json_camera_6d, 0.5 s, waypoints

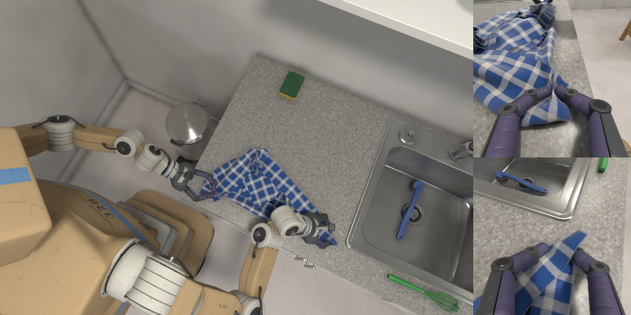R 297 242 1010, 70 29 66, -13 95 -29, 10, tips 0 -13 144, 0 14 145. L -81 114 1045, 77 48 41, -40 88 -27, 3, tips 0 12 144, 0 -9 143. Camera 1956, 1 -29 -96
{"right": {"position": [0.297, 0.242, 1.010], "rotation": [0.707, -0.115, -0.698, -0.128, 0.949, -0.287], "gripper": 0.010, "thumb": [0.000, -0.013, 0.144], "index": [0.000, 0.014, 0.145]}, "left": {"position": [-0.081, 0.114, 1.045], "rotation": [0.493, -0.044, -0.869, -0.399, 0.876, -0.271], "gripper": 0.003, "thumb": [0.000, 0.012, 0.144], "index": [0.000, -0.009, 0.143]}}

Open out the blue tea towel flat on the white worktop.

{"right": {"position": [0.297, 0.243, 1.012], "rotation": [0.709, -0.117, -0.695, -0.128, 0.948, -0.290], "gripper": 0.032, "thumb": [0.000, -0.025, 0.146], "index": [0.000, 0.024, 0.147]}, "left": {"position": [-0.080, 0.114, 1.047], "rotation": [0.502, -0.040, -0.864, -0.392, 0.880, -0.269], "gripper": 0.026, "thumb": [0.000, 0.022, 0.146], "index": [0.000, -0.021, 0.147]}}
